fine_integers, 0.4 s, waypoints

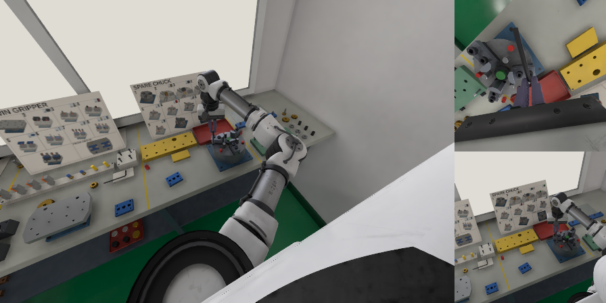R 763 -213 1011, 0 0 -100, 39 92 0, 7. Base. Head -26 49. Camera 240 -34 1476, 60 -29 -75, -44 -90 0
76282,-21269,101074,-6210,-30785,-12,707,0,0,0,-4504,8485

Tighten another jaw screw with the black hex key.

76382,-21311,100782,-4996,-31004,-10,0,3,4,2,-4501,8485
